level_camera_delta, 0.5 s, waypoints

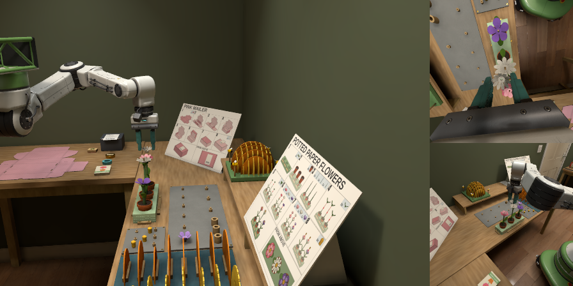R -261 425 1375, 0 100 0, -100 0 -9, 39. Base. Camera 1445, 0 29 96, 100 1 0

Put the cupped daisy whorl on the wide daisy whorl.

R492507490500499500499 B500500500
